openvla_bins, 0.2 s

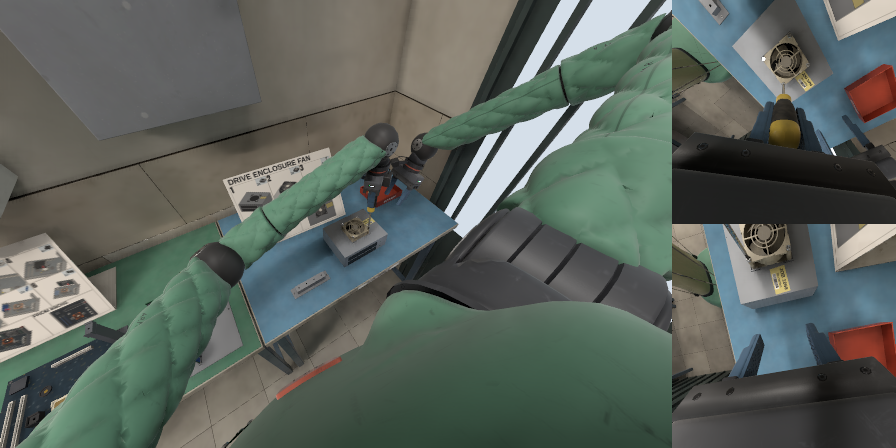R 225 -105 873, -36 75 56, -54 -65 53, 60. L 118 -79 731, 2 63 78, 32 -74 59, 29. Base. Head -38 50. Camera 770, 0 -64 -77

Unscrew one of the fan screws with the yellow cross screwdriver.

128 128 128 128 128 128 138 128 128 127 129 129 130 0 128 128 128 128 128
